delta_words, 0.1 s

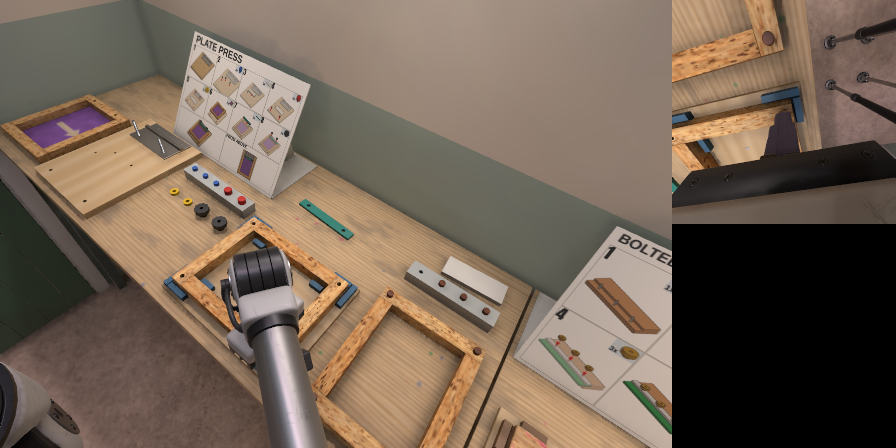R -62 576 224, 0 100 0, -62 0 -79, 0. Base. Camera 644, 6 74 67, 100 -8 0

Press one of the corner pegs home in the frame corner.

R down 12 tipaway 0 B500500500
